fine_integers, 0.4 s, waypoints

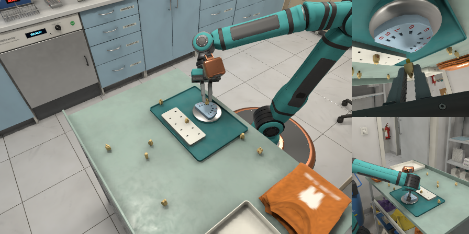R 432 -142 92, 50 59 -64, -76 65 0, 14. Camera 1004 286 732, -47 -50 -72, -72 69 -1
43212,-14197,9247,-9722,20939,4527,1368

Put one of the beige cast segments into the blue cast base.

40412,-12581,7666,-7887,21542,3596,14
